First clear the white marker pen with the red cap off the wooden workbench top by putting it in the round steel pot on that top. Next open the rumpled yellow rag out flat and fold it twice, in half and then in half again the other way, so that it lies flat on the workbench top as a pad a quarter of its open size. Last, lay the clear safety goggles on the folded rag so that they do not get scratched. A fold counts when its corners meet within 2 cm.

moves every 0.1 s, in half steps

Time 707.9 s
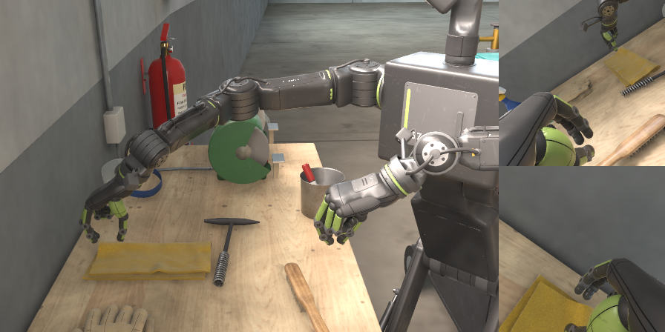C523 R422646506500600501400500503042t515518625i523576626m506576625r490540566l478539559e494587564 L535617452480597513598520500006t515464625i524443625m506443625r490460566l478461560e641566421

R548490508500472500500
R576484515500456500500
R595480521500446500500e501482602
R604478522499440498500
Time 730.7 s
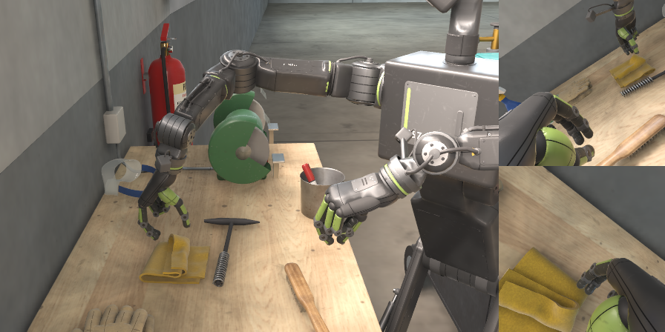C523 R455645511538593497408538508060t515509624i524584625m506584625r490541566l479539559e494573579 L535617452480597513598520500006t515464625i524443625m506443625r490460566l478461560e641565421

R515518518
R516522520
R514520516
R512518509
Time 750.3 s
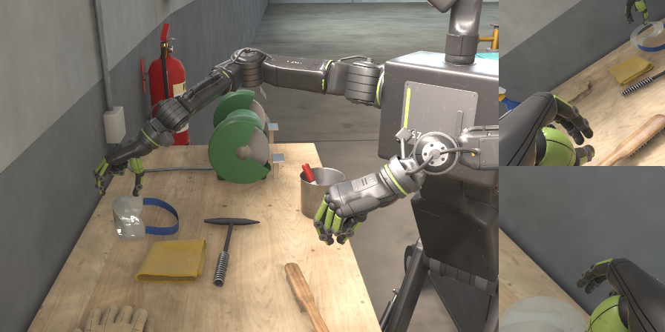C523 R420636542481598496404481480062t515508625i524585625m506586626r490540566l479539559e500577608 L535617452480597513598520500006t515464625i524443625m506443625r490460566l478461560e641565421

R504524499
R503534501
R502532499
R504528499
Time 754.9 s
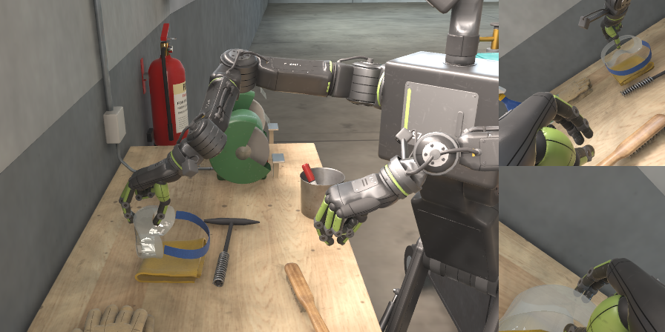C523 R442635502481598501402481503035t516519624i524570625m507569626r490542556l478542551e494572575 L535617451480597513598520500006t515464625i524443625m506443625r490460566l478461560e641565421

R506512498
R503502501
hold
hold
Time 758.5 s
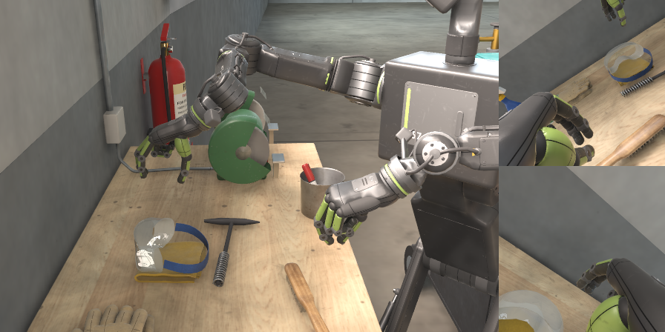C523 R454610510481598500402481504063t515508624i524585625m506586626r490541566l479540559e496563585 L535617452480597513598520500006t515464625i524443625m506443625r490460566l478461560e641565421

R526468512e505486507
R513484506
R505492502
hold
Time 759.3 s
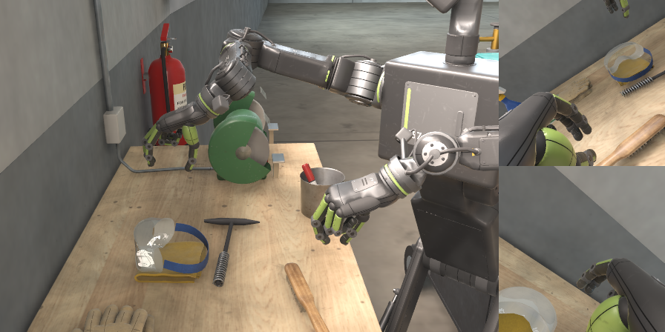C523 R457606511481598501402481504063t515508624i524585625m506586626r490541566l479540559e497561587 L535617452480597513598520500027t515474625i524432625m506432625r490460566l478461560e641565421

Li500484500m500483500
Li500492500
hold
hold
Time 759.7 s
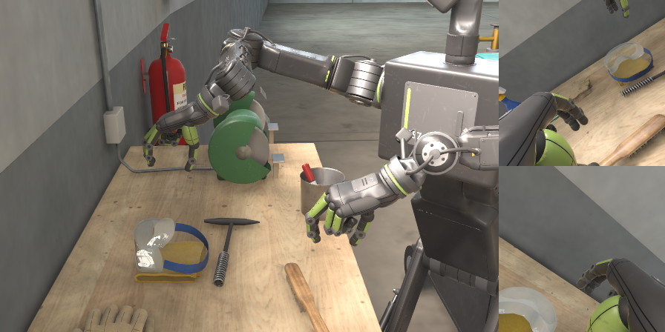C523 R457606511481598501402481504063t515508624i524585625m506586626r490541566l479540559e497561587 L535617452480597513598520500051t515486625i524420625m506420625r490460566l478461560e641565421

hold
hold
hold
hold
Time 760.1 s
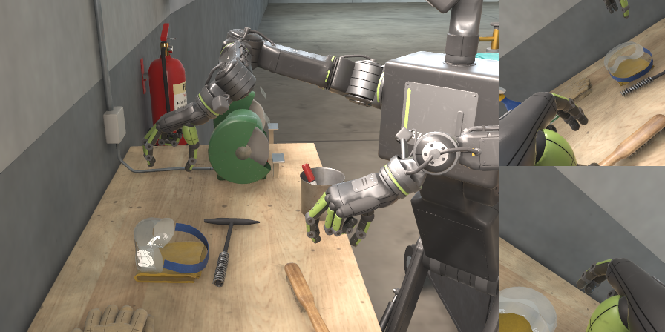C523 R457606511481598501402481504063t515508624i524585625m506586626r490541566l479540559e497561587 L535617452480597513598520500052t515487625i524420625m506420625r490460566l478461560e641565421

hold
hold
hold
hold
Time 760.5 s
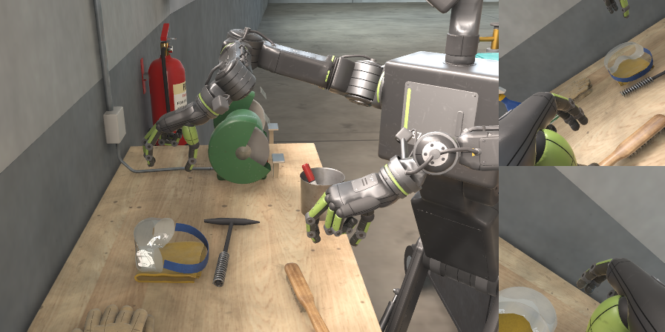C523 R457606511481598501402481504063t515508624i524585625m506586626r490541566l479540559e497561587 L535617452480597513598520500052t515487625i524420625m506420625r490460566l478461560e641565421

done
